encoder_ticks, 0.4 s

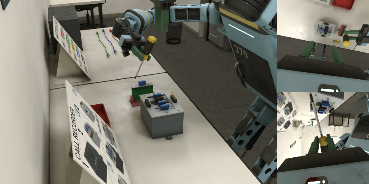R joints 106 47 -82 88 -29 68 -96, 506 -115 253, -25 90 -35, -90 -35 -26, 26. L joints 148 11 -92 73 -59 103 -114, 480 24 416, 0 0 -100, 0 -100 0, 60. Torso joints 424. Base. Camera 794 965 702, -20 -85 -48, -97 25 -4
3250,2586,1116,3045,1719,2821,957,26,3738,2169,998,2884,1379,3218,749,60,424,0,0,2048

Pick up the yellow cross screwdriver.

3184,2602,1146,3157,1785,2638,1028,0,3730,2128,1001,2856,1375,3211,760,60,424,0,0,2048
